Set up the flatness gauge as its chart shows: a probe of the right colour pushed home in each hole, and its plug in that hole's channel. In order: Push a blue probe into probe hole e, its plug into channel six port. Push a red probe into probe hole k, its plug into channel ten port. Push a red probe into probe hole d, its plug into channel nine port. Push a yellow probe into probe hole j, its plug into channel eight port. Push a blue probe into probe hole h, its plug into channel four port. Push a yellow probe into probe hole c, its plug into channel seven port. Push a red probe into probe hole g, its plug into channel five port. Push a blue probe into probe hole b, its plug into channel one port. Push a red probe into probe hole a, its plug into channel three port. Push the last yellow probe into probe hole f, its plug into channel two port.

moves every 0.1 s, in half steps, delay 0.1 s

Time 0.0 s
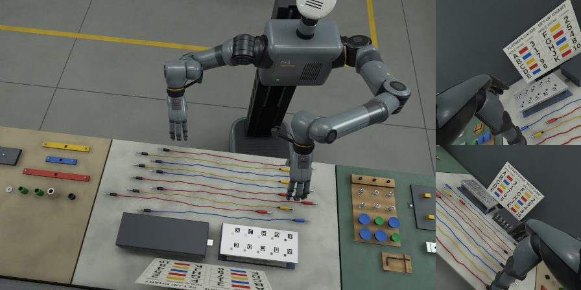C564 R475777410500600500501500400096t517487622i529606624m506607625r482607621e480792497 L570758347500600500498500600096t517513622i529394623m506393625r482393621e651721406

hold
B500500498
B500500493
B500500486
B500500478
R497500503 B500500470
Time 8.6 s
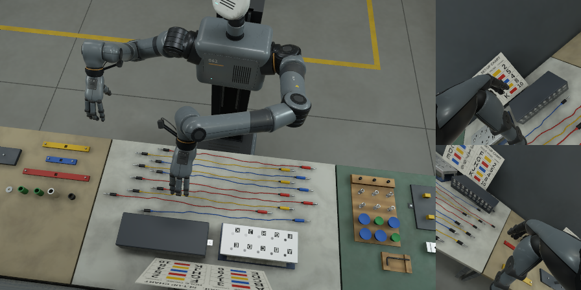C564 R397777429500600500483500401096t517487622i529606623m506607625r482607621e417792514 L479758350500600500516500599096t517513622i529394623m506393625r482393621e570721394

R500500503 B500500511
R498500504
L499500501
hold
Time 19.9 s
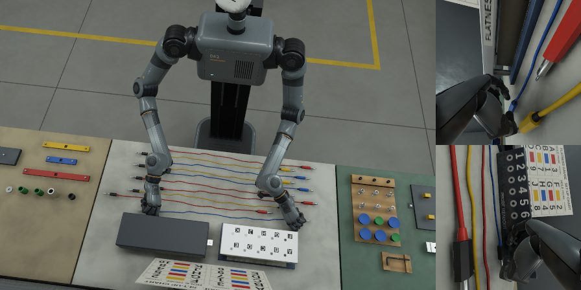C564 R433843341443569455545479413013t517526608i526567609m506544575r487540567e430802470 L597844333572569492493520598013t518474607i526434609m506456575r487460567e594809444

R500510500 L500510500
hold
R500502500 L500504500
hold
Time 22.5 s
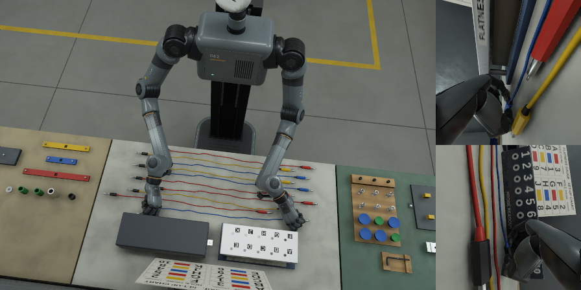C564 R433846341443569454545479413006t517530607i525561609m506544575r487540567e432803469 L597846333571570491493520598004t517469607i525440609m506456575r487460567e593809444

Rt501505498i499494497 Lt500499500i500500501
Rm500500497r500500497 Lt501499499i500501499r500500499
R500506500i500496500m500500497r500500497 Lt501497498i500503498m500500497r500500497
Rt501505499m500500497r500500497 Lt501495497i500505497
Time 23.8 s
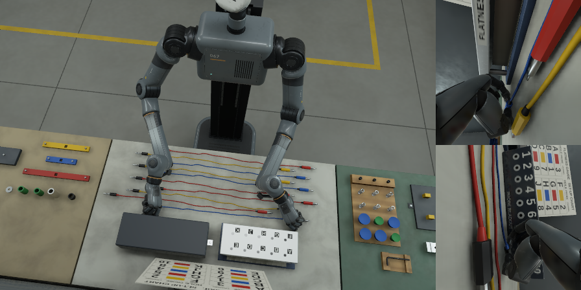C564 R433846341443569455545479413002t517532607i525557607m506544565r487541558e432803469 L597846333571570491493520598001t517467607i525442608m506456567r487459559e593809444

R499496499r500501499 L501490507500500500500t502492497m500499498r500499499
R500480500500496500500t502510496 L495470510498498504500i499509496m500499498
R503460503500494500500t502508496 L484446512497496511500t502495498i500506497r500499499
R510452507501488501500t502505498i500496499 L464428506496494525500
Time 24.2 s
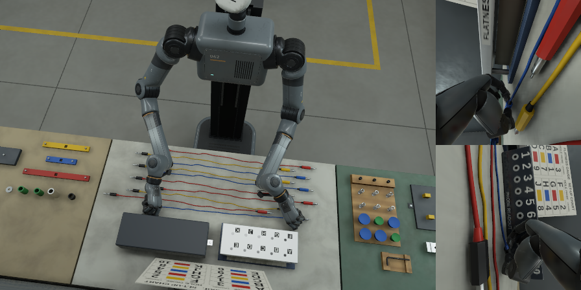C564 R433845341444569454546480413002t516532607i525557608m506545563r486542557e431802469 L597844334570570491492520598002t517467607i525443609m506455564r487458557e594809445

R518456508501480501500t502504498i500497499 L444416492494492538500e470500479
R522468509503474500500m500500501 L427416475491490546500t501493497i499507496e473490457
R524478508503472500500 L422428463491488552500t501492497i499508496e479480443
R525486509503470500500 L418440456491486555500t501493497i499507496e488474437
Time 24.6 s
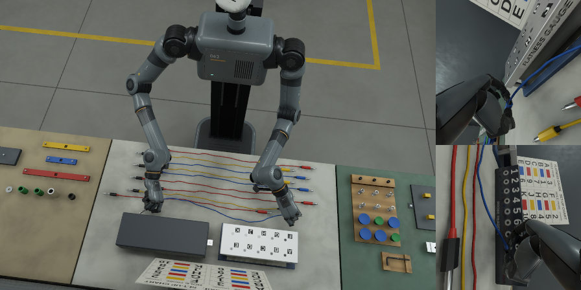C564 R437836343449569448557481420002t516532608i525557609m506545563r486543556e422796470 L585828333551586491481521596002t517467607i525443609m506455563r486457556e589809442

R526490511503470500500 L417446454491486555500t502494498i500506497e487472439
R525492512503472500500 L418454456491488555500i499507496e485472448
R524494511503472500500 L417460454491488555500t502493497i499508495e485472454
R525496509503472500500 L418468453490488553500t502492497i499509495e485476460
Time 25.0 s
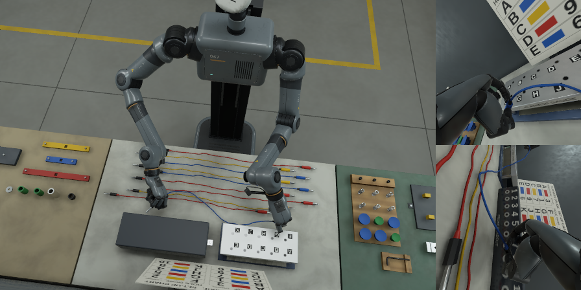C564 R442834344460570441571483432002t516532608i525557609m506545564r486543556e413787470 L568818325519598489466517593002t516467607i525443609m506455563r486457556e585803429

R526498511503470500500t502505497i500496498 L418474453490488553500e487478466
R525498509503470500500t502506497i500495498m500500499 L418480453488488555500t502491497e490480471
R525498509503470500500t502507497i500494497 L417484454489488556500e488480476
R525502507503472500500t502508497 L418494456491488555500e489484480
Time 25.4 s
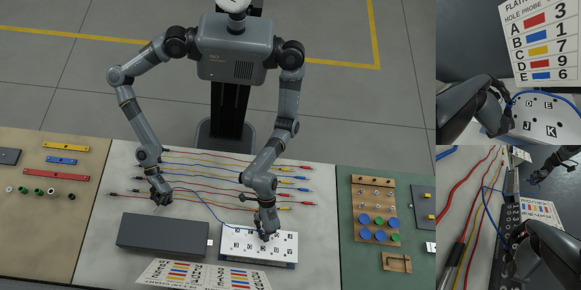C564 R449833346474571434585485450002t516532607i525557609m506545564r486543556e407777467 L547811313476595481452505587002t517467607i525443609m506455563r486457556e582798421

R523506504503472500500t502509496i499493496 L420502455490488553500e491486481
R520514498503476500500t502510496 L431514461488488546500e491490487
R513522491503480500500i499491496 L442524467492490538500e495492491
R510526488500486500500i500493497 L461528479495494527500e499496496
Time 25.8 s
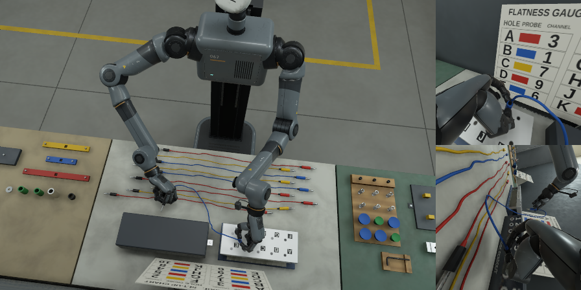C564 R454834347487571431594486467002t516533607i525557608m506545563r486543556e404769461 L528810304444578472445490583001t516467607i525443609m506455563r486457556e580795417

R505522487500494500500t503508497 L485524490495498513500
R503514492t503505498i500496498 L496518498497500506500
L500508503499500501500t502494498i499507496
Rm500500501 L501500501t502496499i500505497
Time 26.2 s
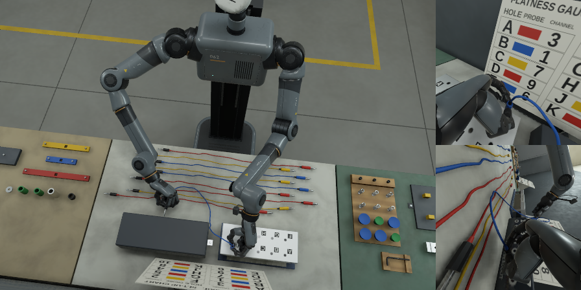C564 R455839344491572431595486473002t516533608i525556609m506545563r486543556e406769456 L523815301436570469444485582001t516467607i525443609m506455563r486457556e579794416

Rr500500501
Lm500500501r500500501
hold
hold
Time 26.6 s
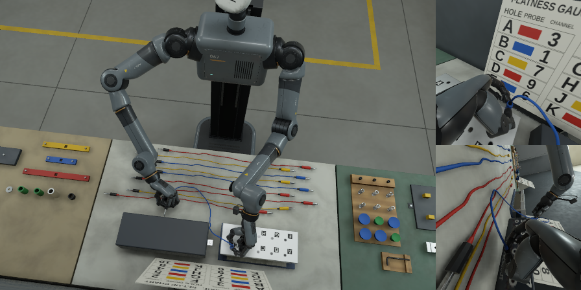C564 R455839344491572431595486473002t516532608i525557609m506545564r486543557e406769456 L523815301436570469444485582002t517467608i525443609m506455563r486457556e579794417

R501500501 L503500500
hold
R500500500500498500500
hold
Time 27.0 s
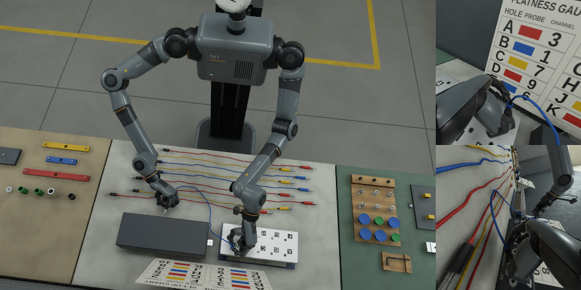C564 R455839344491572431595486473002t516532608i525557609m506545564r486543557e406769456 L523815301436570468444485582002t517467608i525443609m506455564r486457557e579794417

hold
hold
R499498496 L500500500
R497496491497500500500 L501502501
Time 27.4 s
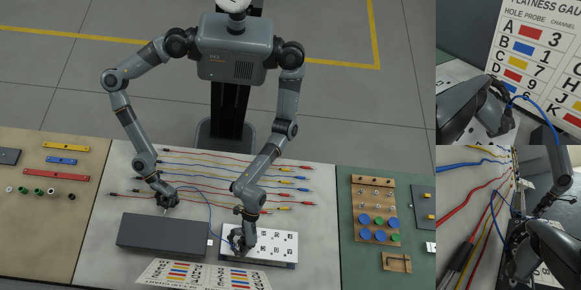C564 R455839344492572431596486474002t516532608i525557609m506545564r486543557e406768455 L523815301436570468444485582002t517467608i525443609m506455564r486457557e579794417

R496496487497498500500 L500506500
R498496486497498500500 L500510500
R498496483 L500512500
R498500486 L501514501
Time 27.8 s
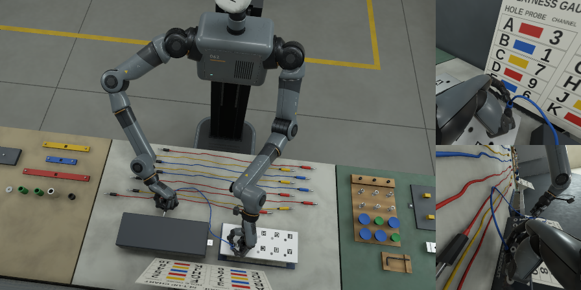C564 R454838341492570429596486475002t516532608i525557609m506545564r486543557e407768454 L523817301436570469444485582002t517467608i525443609m506455564r486457557e579795417

R499500487 L500512503
R499498490 L499510501
hold
hold
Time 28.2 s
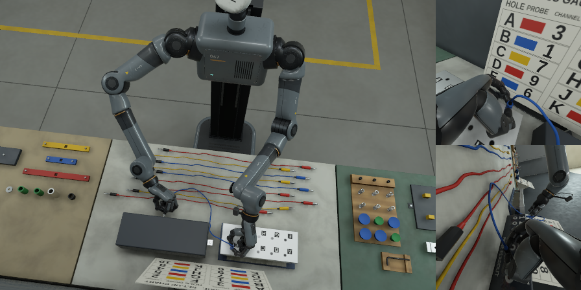C564 R454838339492570429596486475002t517532608i525557609m506545564r486543557e408768451 L523819301436570468444486582002t517467608i525443609m506455564r486457557e579795417

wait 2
Rt502506497i500495498
Rt502507497i500494497r500500499
Ri500495498m500500499 L500502500
Rt501505498i500496499
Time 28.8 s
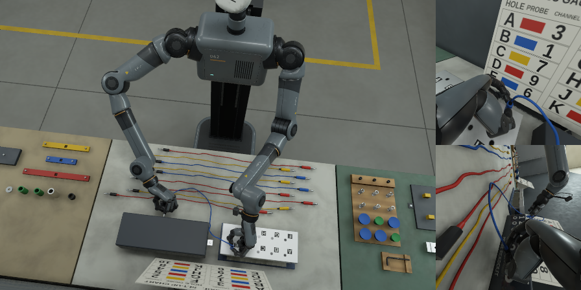C564 R454838339492570429596486475002t517532608i525557609m506545564r486543557e408768451 L523819301436570468444486582002t517467608i525443609m506455564r486457557e579795417

Rt501506497i499495498
Rt502507497i500494497
Rt502508496
R500502497t502509496i499492496 Lt501495498i499506497
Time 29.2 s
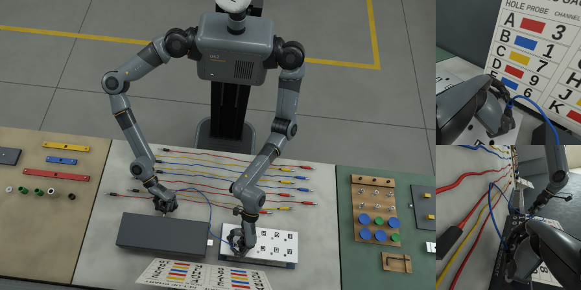C564 R454838339492570429596486475002t516532607i525556609m506545563r486543556e408768451 L523819301436570468444486582002t517467608i525443609m506455564r486457557e579795417

R500500492497500500500t502511495i499491495 L499506499t501491497i499509495e506496497
R499500487494500500500t503514493i499489493 L500508497t502490496i499511494e510496496
R498500483493500501500t503516492i499486492 L501510499t502488495i499512493e507498499
R498500480t504518491i499485490 L501512499t503486494i499514491m500500499
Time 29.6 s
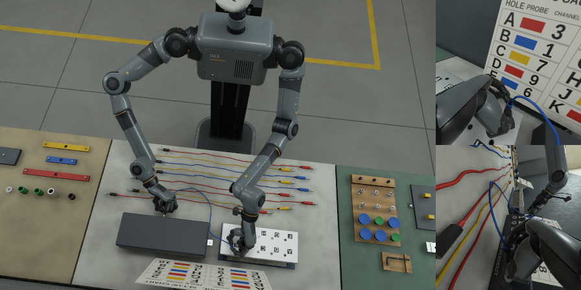C564 R454838338492569428596485475002t516533607i525556609m506545563r486543556e408770452 L523819301436570468444486582002t517467608i525443609m506455564r486457557e580795417

R501500480494498500500t505520490i499483489 L500514497t503484493i499515490
R501502483493498501500t505522488i498481487 L502516496t504482491i499517488r500500499
Rt505523487i498480486 L500512497t505480489i499519486
R501500483 L502510496t505478488i498520485e509496497
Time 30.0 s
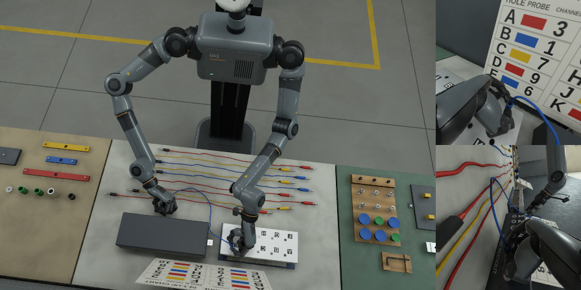C564 R454838336492566425596485477002t516533607i525556609m506545563r486543556e410772452 L523821301436570468444486582001t516466608i525443609m506455563r486457557e580795417

Le510496496
R502500485
hold
L500510494
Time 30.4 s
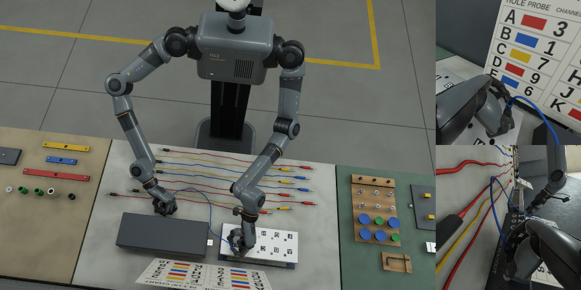C564 R454838336492566425596485477001t515533607i525556609m506545563r486543556e410772452 L523821301436570468444486582001t516466608i525443609m506455563r486457556e581794416

hold
hold
R502502482 L500514494
R501502477 L500518494
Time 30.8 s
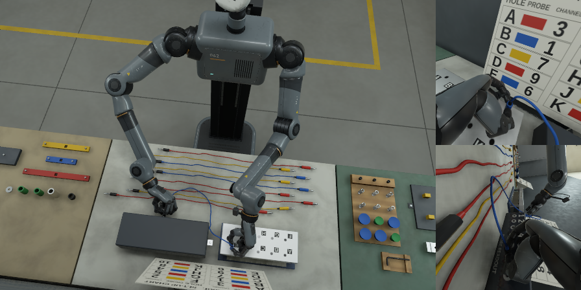C564 R454838336492566425596485477002t515533607i525556609m506545563r486543556e410772452 L523821301436570468444486582001t516466607i525443609m506455563r486457556e581794416

R499502476 L500522494
R500502473 L502524493503498500500
R500504473 L502528493
R501502477 L502528496
